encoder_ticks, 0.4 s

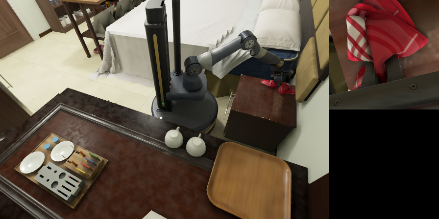R joints -11 70 50 -19 40 44, 743 88 20, 39 -14 -91, -34 -94 0, 11. Torso joints 95. Base. Camera 33 -1028 996, -13 64 -75, 99 11 -8
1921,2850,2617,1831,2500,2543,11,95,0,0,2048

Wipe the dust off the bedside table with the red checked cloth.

2025,2789,2759,1840,2408,2478,6,95,0,0,2048
